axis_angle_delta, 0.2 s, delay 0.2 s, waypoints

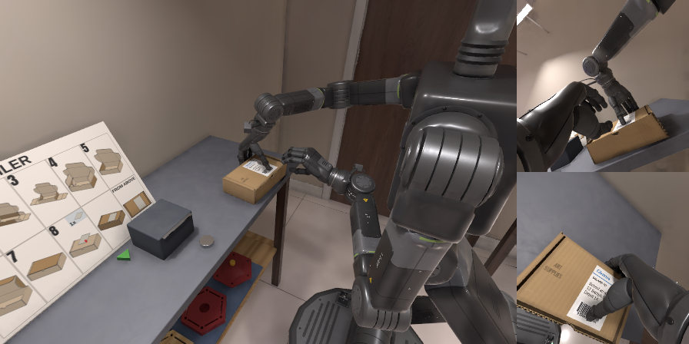R 496 -86 848, -32 2 -95, 95 -6 -32, 94, tips 15 -8 124, 21 101 126, 4 101 125, -12 100 122, -28 97 106. L 363 -76 909, 89 -6 -45, -46 0 -89, 28, tips 15 -26 124, 21 -68 126, 4 -68 125, -13 -69 122, -27 -71 109. Base. Camera 97 631 1364, 40 -74 -55, -88 -48 1

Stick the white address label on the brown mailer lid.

right position: 0.0 0.0 -0.4; rotation: -0.11 -0.99 -0.04 1.1; gripper: 7.9; thumb: 0.0 0.4 0.1; index: 0.0 -0.2 0.0; middle: 0.0 0.1 0.0; ring: 0.0 -0.1 0.0; little: 0.0 -0.1 0.0
left position: 0.0 0.0 0.0; rotation: -0.20 -0.97 0.16 0.2; thumb: 0.0 0.0 0.0; index: 0.0 0.0 0.0; middle: 0.0 0.0 0.0; ring: 0.0 0.1 0.0; little: 0.0 0.0 0.0
base: 0.0 0.0 0.0
